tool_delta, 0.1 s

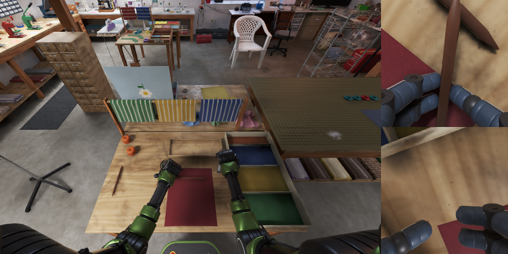R 188 865 444, -1 100 0, -23 0 -97, 22, tips 0 -20 130, 12 19 131, -12 19 131. L -133 911 401, 0 100 0, -57 0 82, 7, tips 0 13 145, 12 -11 147, -12 -12 146. Base. Head 0 48. Camera 941, 0 74 67, 100 0 0

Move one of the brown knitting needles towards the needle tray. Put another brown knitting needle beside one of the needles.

R500500500500500500501t500500500i500499500m500500500 L500500488500500500493t500493497i500506498m500504498 B500500500 E499500
